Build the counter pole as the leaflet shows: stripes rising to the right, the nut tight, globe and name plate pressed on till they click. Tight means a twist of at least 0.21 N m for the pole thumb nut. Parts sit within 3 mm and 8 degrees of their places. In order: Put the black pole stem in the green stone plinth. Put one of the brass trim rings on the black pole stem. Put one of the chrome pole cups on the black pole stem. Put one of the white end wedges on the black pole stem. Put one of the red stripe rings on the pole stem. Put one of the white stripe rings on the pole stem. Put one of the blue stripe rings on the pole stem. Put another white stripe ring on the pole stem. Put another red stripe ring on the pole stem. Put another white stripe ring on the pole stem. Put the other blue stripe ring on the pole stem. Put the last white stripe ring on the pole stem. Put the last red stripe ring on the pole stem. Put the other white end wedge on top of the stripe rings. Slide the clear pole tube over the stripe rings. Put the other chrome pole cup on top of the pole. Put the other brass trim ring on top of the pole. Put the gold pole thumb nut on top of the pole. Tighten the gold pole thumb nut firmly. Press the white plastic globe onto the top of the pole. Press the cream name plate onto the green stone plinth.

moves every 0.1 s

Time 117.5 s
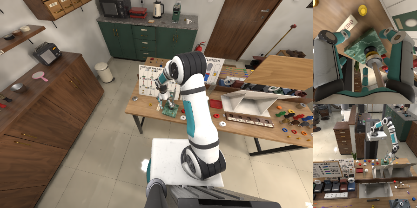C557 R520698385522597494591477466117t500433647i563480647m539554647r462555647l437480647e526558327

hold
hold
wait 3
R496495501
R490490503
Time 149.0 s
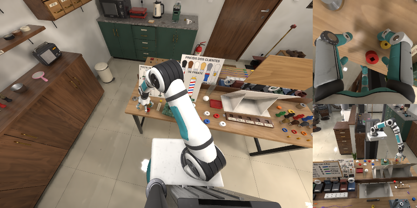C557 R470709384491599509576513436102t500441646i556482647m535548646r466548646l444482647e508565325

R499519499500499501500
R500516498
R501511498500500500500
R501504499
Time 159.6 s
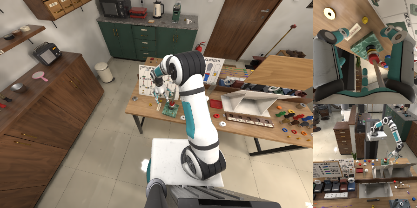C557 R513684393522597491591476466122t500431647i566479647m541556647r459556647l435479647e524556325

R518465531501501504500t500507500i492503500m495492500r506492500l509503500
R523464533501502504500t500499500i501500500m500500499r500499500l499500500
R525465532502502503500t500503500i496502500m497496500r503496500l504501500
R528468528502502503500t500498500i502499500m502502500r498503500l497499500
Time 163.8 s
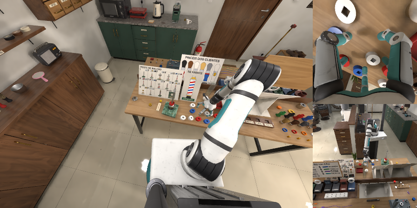C557 R608712373489599506585512449104t500440647i557482647m535548647r465548647l443481647e584563322

R498516499
R499510499
R500504499501499500500
hold
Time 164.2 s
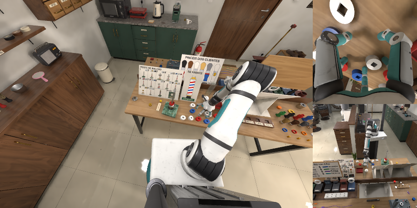C557 R608716373489599506586512450104t500440647i557482647m535548646r464548647l443481647e586566324

hold
Rt500502500i499500500m499499500r502499500l502501500
Rt500505500i496501500m497496500r504496500l505502500
hold
Rt500501500i498501500m498498500r502498500l502501500
Rt500505499i493502499m495494499r505494499l507502499
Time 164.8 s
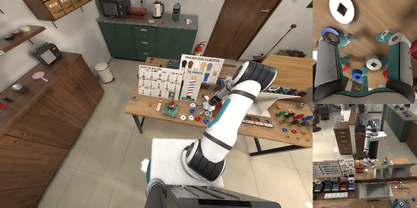C557 R608716373490599506586512450096t500444647i554483647m533545646r467545646l447483647e586566324

Rt500509499i488504498m492490499r508490499l512504499
Rt500507499i490503499m494492499r506492499l509503499
R501499499t500509499i489504498m493490498r507490498l511504498
R502499498t500504500i496501500m496496500r504496500l504501500
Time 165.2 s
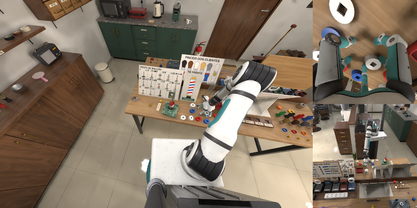C557 R608716373489599506586512450078t500452646i543486645m528537645r472537645l458486645e586567324

R502500498t500505499i495502499m495495499r506495499l506502499
R502500498i496501499m494496499r506496499
Rt500508499i491503498m491491498r509492498l509503498
Rr509492498
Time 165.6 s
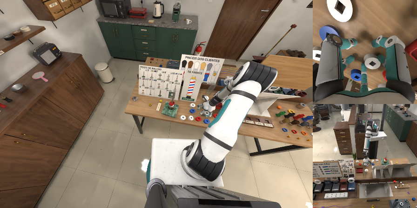C557 R609716372489599506586513450068t500458645i536488644m528532645r472532645l464488644e586567324

Rt500507500i493502499m490493498r510493498l507502499
Rt500495502i508497503m500506502r501506502l491497503
Rt500493502i510497503m500508502r500508502
Rm500509502r500508502
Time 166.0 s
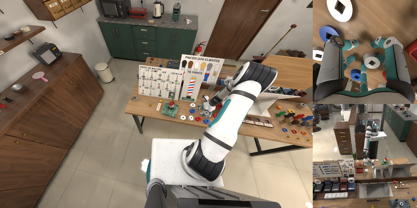C557 R609716372489599506586513450069t500459646i537488646m529532647r472532646l462488646e586567324

R500497499m498507501r502507501
R500495499m496506500r504506500
R500492499
R499488499m495501499r504501499
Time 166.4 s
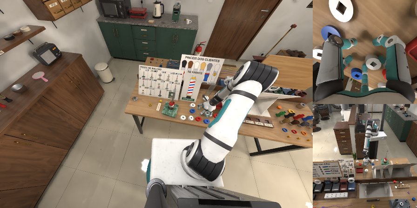C557 R609714372489599506586513450078t500456646i541487646m528540647r472540647l458487647e586565323

R499487499m495499499r505499499
R499488499m495498499
R500492499m495497499r506498499
Rm494497499r506497499
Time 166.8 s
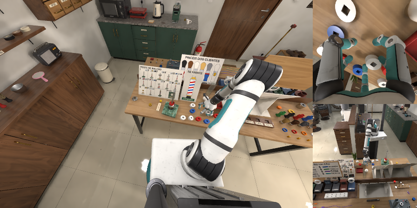C557 R609710372489599507586513450078t500456646i541487646m528539647r472540647l458487647e585562322

Rm494496499r506496499
Rm493496499r507496499
Rm493496499r507496499
Rm493496499r508496499
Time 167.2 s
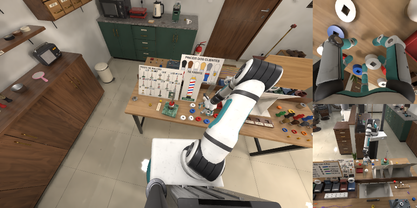C557 R609710372489599506586513450075t500456646i541487646m528537647r472537647l458487647e585562321

hold
Rm492497498r508496498
hold
R498496499r508497498
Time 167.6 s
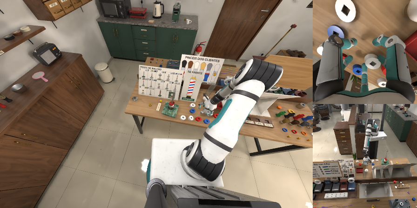C557 R609710372489599506586513450072t500456646i541487646m527535647r472535647l458487647e585562321

R496490500500501500500m491498498r509498498
R490482501500501499500m491498499
R482472503499501497500r510499499
R474463504499501496500
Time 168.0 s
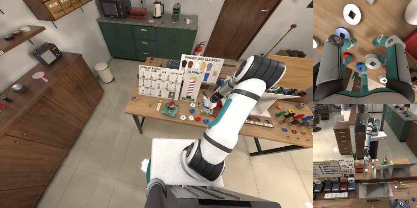C557 R605703373491599506585511449072t500456646i541487646m527535647r473535646l458487647e580557319

R469459504499502496500m490498499
R467458504499502496500r511499498
R466458505499502496500
R467458505499502496500m489499498
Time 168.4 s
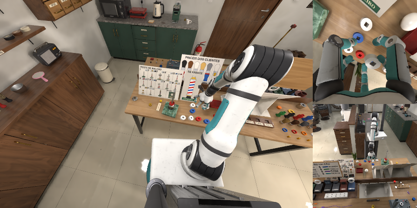C557 R591685375498600505584505447072t500456646i541487646m527535647r473535647l458487647e567545312

R467458505498502497500
R468458505498502497500r512499498
R468458505499502496500
R468458504499502496500m488499498
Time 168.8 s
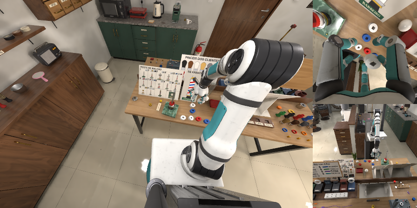C557 R578667378504600503583499444073t500456646i541487646m527535647r473536647l458487647e556537302

R467458505499502496500
R467458506499502496500
R468458505498502497500m487499497r513498497
R468458505498502497500
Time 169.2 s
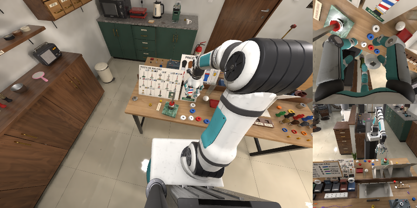C557 R564649380510599502581492442073t500456646i541487646m527535647r473536647l458487647e549532294

R468459505498502496500
R466465505498502496500
R462475505499502496500
R458486506499502496500m486499497r514498497
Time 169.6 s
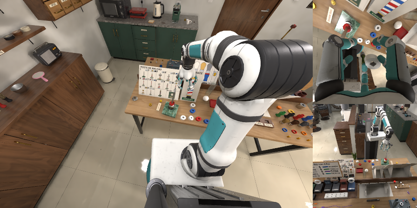C557 R549635383517599499578486439073t500456646i541487646m527536646r473536646l458487647e544531291

R453497507498502497500
R455504507498501497500
R462508506499501497500
R473508504499501498500m485499498r515498498
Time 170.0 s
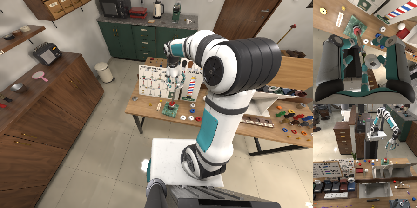C557 R530636386522597496576480438073t500456646i541487646m527536646r473536646l458487647e538534297

R485507501
R495506500
R500505499
R501503499m485497497
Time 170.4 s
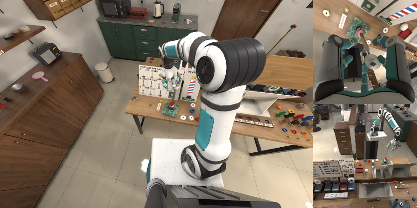C557 R526639387523597496575479438073t500456646i541487646m527537647r473536647l458487647e536536300

Rm484497497r516498496
hold
Rm484497497
Rm484496497
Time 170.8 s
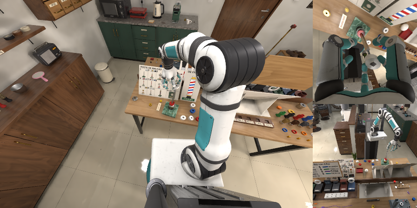C557 R526639387523597496576480438073t500456646i541487646m527537647r473536647l458487647e536536300

Rr517497496
hold
Rm484496497
hold
Rm483496496r518497496
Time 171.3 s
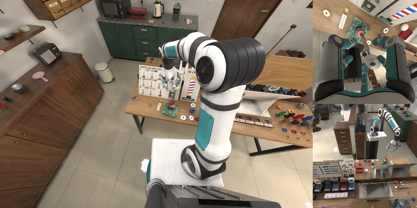C557 R526639387523597496576480438073t500456646i541487646m527536647r473536647l458487647e536536300

hold
R502499498
hold
R502499499
R502499499r519497496
Rm483496496
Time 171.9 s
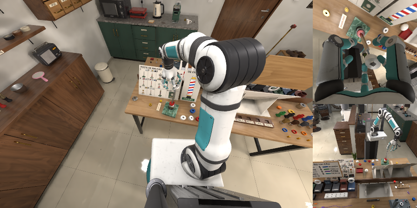C557 R526639386523597496576480438073t500456646i541487646m527536647r473536647l458487647e536535300

hold
Rm482496496
R501500499r520497496
R501504499500501500500
R501509499499502500500
R501516500
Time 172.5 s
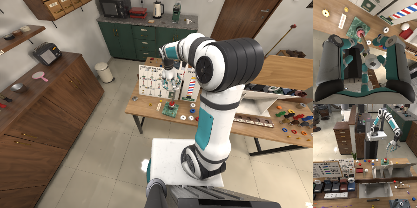C557 R526641387523597495575479437073t500456646i541487646m527536647r473536647l458487647e536536301

R501521500499501501500r520496495
R501525499r521496495
R501527499500500500500
R500528499500500499500m481496495
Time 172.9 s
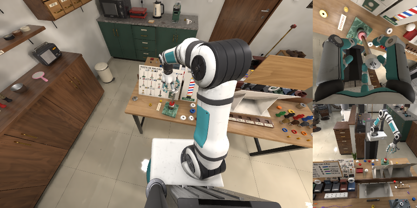C557 R526652387522597493574479436072t500456646i541487646m527535647r473536647l458487647e534539306

R500530499r521496495
R501533499499500499500
R501536499499500499500
R501538499
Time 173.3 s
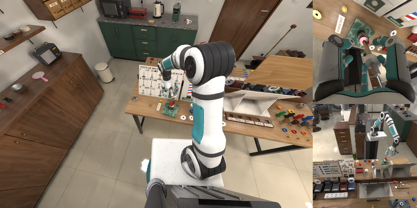C557 R526667387524597492574476437072t500456646i541487646m527535646r473536647l458487647e532544313

R501540498
R501540498
R501538499m480497495r522495494
R501532499
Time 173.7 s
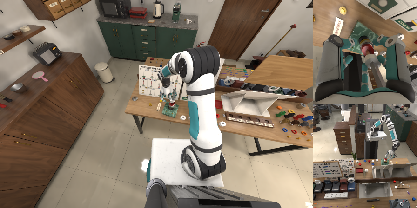C557 R526684387524597492574476437072t500456646i541487646m527535646r473536647l458487647e530551322

R501524499
R501515499
R500508500t500497500i503499500m481500496r520498495l497499500
R498503502t500493500i507498500m484504496r518502496l494498500
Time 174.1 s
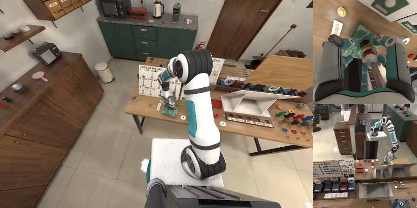C557 R526692387524597492574476437073t500456646i542487646m527536646r474536646l458486647e529556325

R496501503t500490500i509497500m486507497r515506496l491497500
R495501504t500489500i511496500m489510497r512509497l489496500
R496501503t500490500i510497500m491510498r509509498l490497500
R496500502t500494500m492508498r509507498
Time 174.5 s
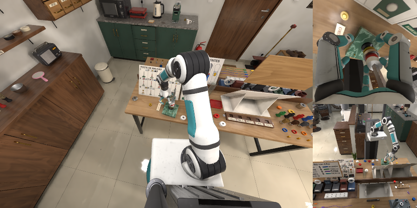C557 R524693389524597492574476437094t500443647i553483646m528547646r473547646l447483647e528557327

R497499502t500501500i501500500m490504498r511503498l499500500
Rt500499500i502499500m494503499r506502499l498499500
Rt500495500i505498500m497504500r502503500l495498500
Rt500493500i506498500m500505501r499505501l494498500
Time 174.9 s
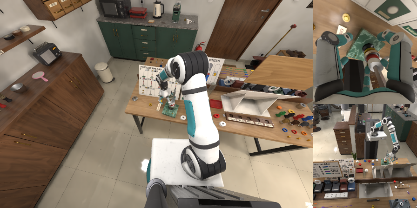C557 R523693389524597492574477437103t500441647i557482646m528553645r473552645l443482647e527558327

Rm501504501r498504501
Rm502503501r497504501l497499500
Rt500499500m503501500r496502500
Rm504500500r494499500
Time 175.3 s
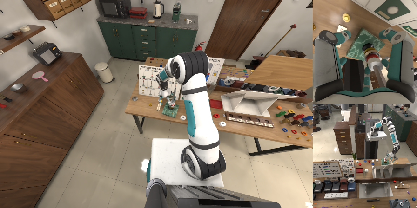C557 R523693389524597492574477437112t500436647i561480646m531557647r470556647l439480647e527558327

Rt500498500i502499500m507498500r492498500l498499500
Rt500495500i505498500m509500500r492500500l495499500
Rr494501500l496499500
Rm504501500l497499500
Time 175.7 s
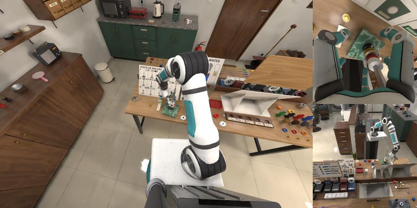C557 R523693389524597492574477437120t500432647i565479646m539556647r461555647l435479647e527558327

hold
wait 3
R497495502
R493489507
R487482513
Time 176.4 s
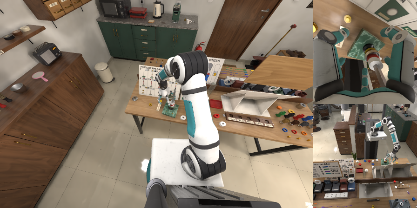C557 R521691391524597492574477437122t500431647i566479646m541556647r460556647l434479647e527558327

R484477517500498500500
R490477518500494500500
R501481518500490501500t500501500l501500500
R514485518500486502500
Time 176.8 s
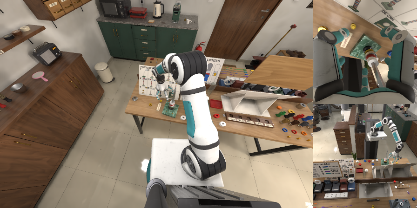C557 R517682399524597494579477443122t500431647i566479646m541556647r460556647l434479647e526557326

R522488517500483502500i499500500m499499500
R526489516500482501500
R526489516501481501500t500501500i499501500r501499500
R526490516501481502500t500504500i495502500m497496500r503496500l505502500
